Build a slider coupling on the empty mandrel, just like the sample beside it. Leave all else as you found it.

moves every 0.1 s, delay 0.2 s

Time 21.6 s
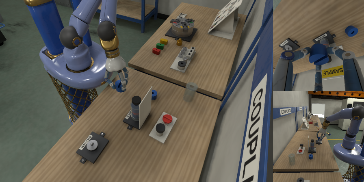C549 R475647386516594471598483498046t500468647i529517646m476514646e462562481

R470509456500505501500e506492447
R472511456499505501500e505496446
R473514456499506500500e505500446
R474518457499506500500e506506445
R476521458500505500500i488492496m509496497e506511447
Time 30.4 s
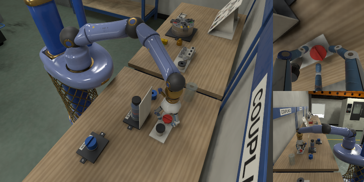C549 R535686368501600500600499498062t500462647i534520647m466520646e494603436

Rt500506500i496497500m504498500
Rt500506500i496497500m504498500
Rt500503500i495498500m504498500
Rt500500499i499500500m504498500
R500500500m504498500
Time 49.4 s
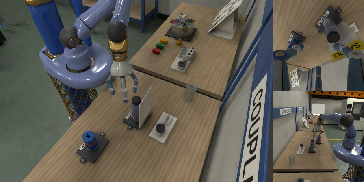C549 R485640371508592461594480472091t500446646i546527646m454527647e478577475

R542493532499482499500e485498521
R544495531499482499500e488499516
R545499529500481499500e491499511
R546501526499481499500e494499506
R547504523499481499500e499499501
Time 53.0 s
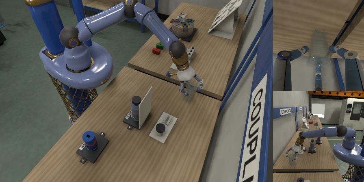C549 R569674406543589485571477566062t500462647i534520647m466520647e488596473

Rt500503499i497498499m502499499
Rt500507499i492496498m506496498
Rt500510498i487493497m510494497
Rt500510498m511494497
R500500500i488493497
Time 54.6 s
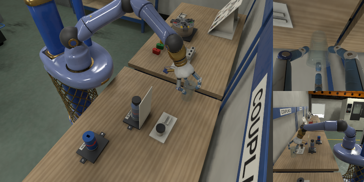C549 R560658394542589482576476561057t500462646i533519646m470517646e486587469

R469479462500510501500
R468480463500510501500
R468481464500510501500e499493484
R467482463500510500500e500494483
R466483464500509500500e499494482
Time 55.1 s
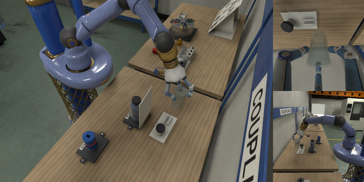C549 R544647373537589475586477546057t500462646i533519646m470517646e484580461

R465483466500509501500
R463483467500510501500
R462485468500510501500
R460485469500510501500
R458487472500510501500
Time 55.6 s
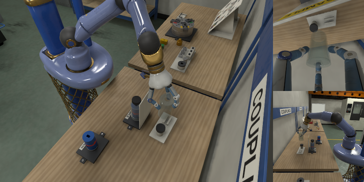C549 R524637354531590469593478529057t500462646i533519646m470517646e483576451

R456488475500510500500e496494484
R454489478500510500500e496495485
R453492481500509501500i489492497m510495497e495494486
R450495485501509501500e494493488
R449497488501510501500e494494489
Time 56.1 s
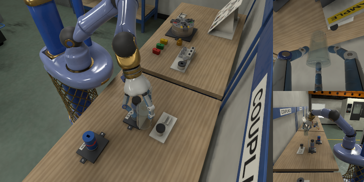C549 R501630338525590464597478511057t500462646i533519646m470517646e480572442

R449500492500510501500e494494492
R449504495500510501500e495495493
R449507499500510501500e495496492
R450510501500509501500e495496492
R453514502501508501500e496497490
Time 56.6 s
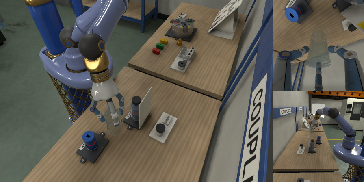C549 R472630332517591461598479494057t500462646i533519646m471517646e477568436

R458517503501506501500e496497489
R467518503500504500500e496498490
R475517503500503500500
R485515502
R493513501
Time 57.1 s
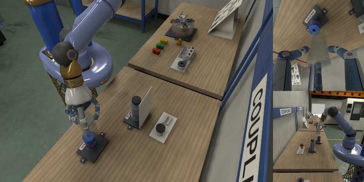C549 R448638333512591460596479481057t500462646i533519646m471517646e474565431

R497508501i488494497m508495498
hold
R500501500
hold
hold
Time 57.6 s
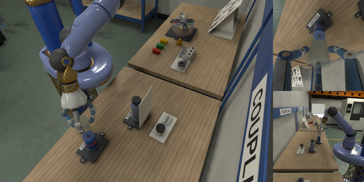C549 R444644333511591460596479480057t500462646i533519646m470517646e473566428

hold
R502502500
R503505499499500501500
R502505498
R501503499
R500503500
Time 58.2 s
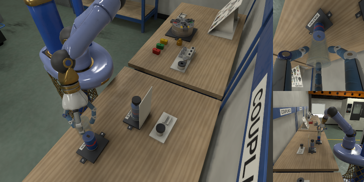C549 R444645333511591460596479480057t500462646i533519646m470517646e474566428

R500504500
R500504500
R500505500
R500507500
R500508500
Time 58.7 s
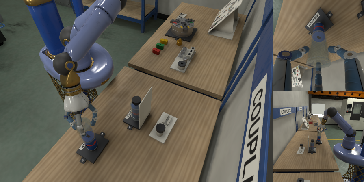C549 R445647333510591459596480480057t500462646i533519646m470517646e474567428

hold
R499501501
hold
R500500500
R500501499
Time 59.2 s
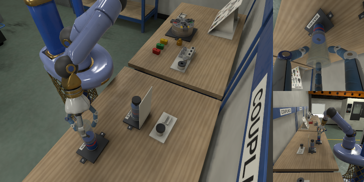C549 R445650333510591459596480480057t500462646i533519646m470517646e474568427

R500506499500500499500
R500511499
R500513500e503507494
R500513500
R500513500i489492497
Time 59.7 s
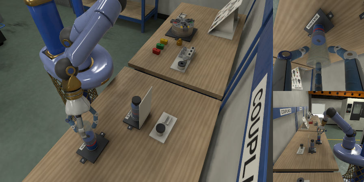C549 R445653332511590459596479480057t500462646i533519646m470517646e474568425

R500513500
R500514500
R500514500
R500514500
R500514500
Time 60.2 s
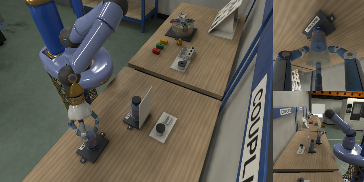C549 R445661332511591459596479480057t500462646i533519646m470517646e476572422

R500512501
R500509501
R500509500
R500509500
R500507500
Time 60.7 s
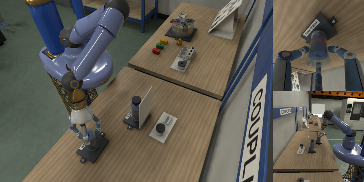C549 R445668333511590459596479480057t500462646i533519646m470517646e477575419

R500504500
R500502500
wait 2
Rt500505499i494496499m504498499
R500500500t500499500i500499500m501500500
Ri501500500m499500500
R500498500t500498500i502501500m499501500
R500492500t500498500i502501500m498501500
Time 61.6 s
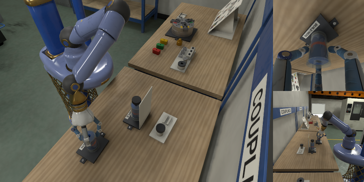C549 R445671333511591459596479480059t500462646i534520646m470518646e477576418

R501485500t500497500i502501500m498502500
R504476499500499500500t500494500i505503500m493504500
R508469498501497500500t500495500i504502500m493504500
R520468495502490501500
R534470491503484501500t500499500
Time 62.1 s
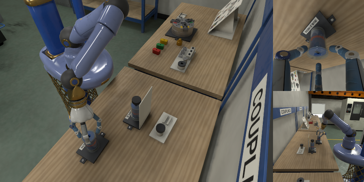C549 R446665332511590459596479480066t500458646i536521646m467520646e476573421

R542477490503480501500
R546483489503477502500e499502494
R548488489503476502500e501506490
R549492490503476502500e501507487
R550496492503476502500e501509485
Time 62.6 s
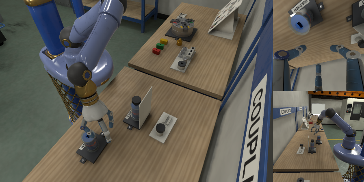C549 R467650328520593470598483514074t500454646i539522646m461522646e475570423

R551499494503476502500e502512484
R551503496502476502500e504515484
R551506499502476502500
R550509504502476503500
R548513510501476503500
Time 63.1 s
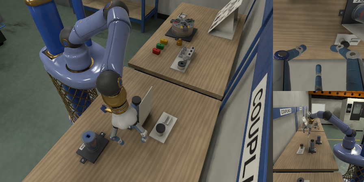C549 R495649326525596486583487554074t500454646i539522646m461522646e476576416

R545517517501476502500
R540519524501476502500
R530520529500478503500
R521520530500481503500
R513521526500486502500
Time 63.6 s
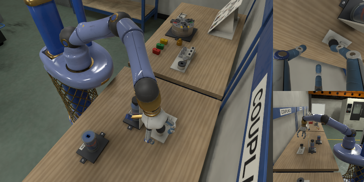C549 R519657335521598499552490585074t500454646i539522646m461522646e480586412

R506521520500492501500
R502517512500496500500
R500513506
R499508502
R500503500
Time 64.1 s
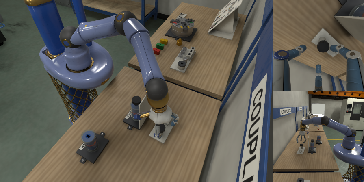C549 R524668346518598502535491593074t500454646i539522646m461522646e485588419

hold
R500500500
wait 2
R500505505t500505500i496498500m504498500
R500510510
R500513510t500505500i496498500m504497500
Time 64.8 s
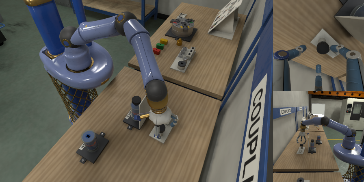C549 R524670346518598502535491593074t500454646i539522646m461522646e485589419

R500514506t500505500i496498500m504497500
R500513503501499500500t500505500i496498500m504497500
R501511502t500505500i496498500m504498500
R500507501500500500500t500505500i496497500m504498500
R500504500t500505500i496497500m504498500
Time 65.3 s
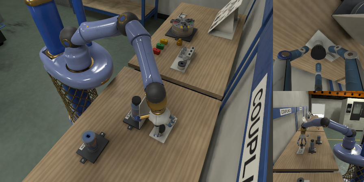C549 R524677350518598503534491593060t500462647i533519647m467519646e487590422

Rt500505500i496497500m504498500
Rt500505500i496498500m504498500
Rt500505500i496498500m504498500
Rt500505500i496498500m504498500
Rt500499500i496498500m504498500
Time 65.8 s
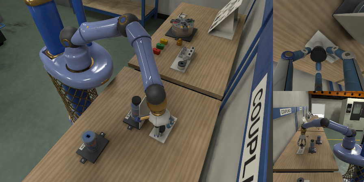C549 R524679350518598503534491593048t500469647i528516646m472516646e487592421

Rt500499500i501500500m504498500
R500500501i501500500m504498500
Ri501500500m504498500
Rm504497500
Rt500503499i497498499m502499499
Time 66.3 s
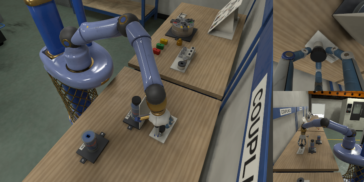C549 R524679350518598503534491593043t500469647i527515647m477513647e487591421

Rt500507498i492496498m505497498
Rt500511497i488494496m509494496
R499498500t500510497i489494496m509494496
R500491500
R500483500i490493496
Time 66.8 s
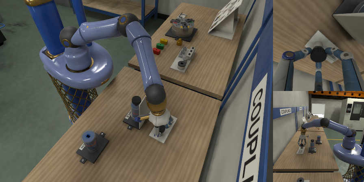C549 R524679350518598503534491593039t500471647i525515646m479512646e487592422

R500478500
R500478500i491493496m509494496
R500486500
hold
hold
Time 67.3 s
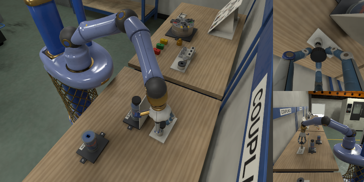C549 R524670351518598503534491593038t500471647i525515646m480512646e486588423

hold
R499490500500501500500
R499480498500503500500
R498470494500508500500
R496463489500513500500
R489458483500519500500
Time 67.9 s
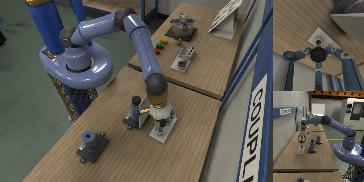C549 R524665350518598502536491593038t500471647i525515646m480512646e485585423

R481457479501523501500
R470461479501525501500
R461468482500526500500
R454475487500526500500i491492496m508493496
R450481490501526501500
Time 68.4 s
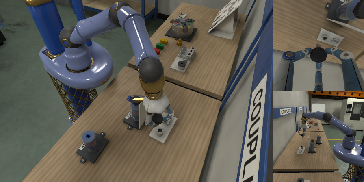C549 R515644341517598496568491573038t500471647i525515646m480512646e480578420

R447488492501525501500
R446493494501525501500
R445496496501526501500e497496503
R445500497500526501500
R445504498501526501500
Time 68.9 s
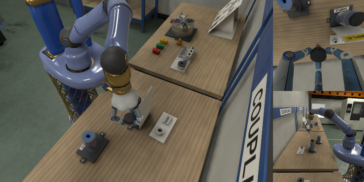C549 R488634335514598490594490532038t500470647i525514646m480512646e475571422

R445507499501525501500
R448511499501524501500
R454514499501522501500
R463517499500516501500e503509488
R473519499500509501500
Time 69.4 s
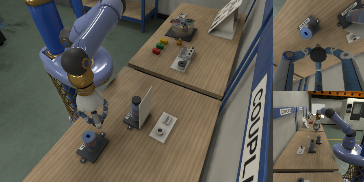C549 R458637333508599486598490485038t500470647i525514646m480512646e474570420

R485517500500504501500
R493514500
R497508500
R499503500
hold
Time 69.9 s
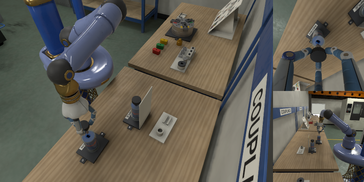C549 R445646333505599485594490468038t500470647i525514646m480512646e474573416

hold
R500500500
hold
hold
hold
R501503500501501501500
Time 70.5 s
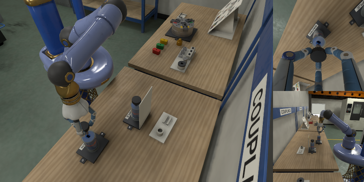C549 R444648333505599485594491468038t500470647i525514646m480512646e474573415

R502508500501501502500
R502509500
R501508501
R499506501
R499505500i492492497m507493497
